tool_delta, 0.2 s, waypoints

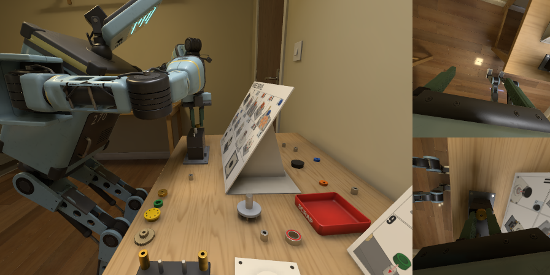R -45 183 757, -1 100 1, 96 1 28, 23. L -63 49 1125, 0 100 0, -5 0 -100, 110. Base. Camera 297, -1 30 95, 100 5 0

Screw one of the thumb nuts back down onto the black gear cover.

R500500500500500500495 L500500500 B500500500
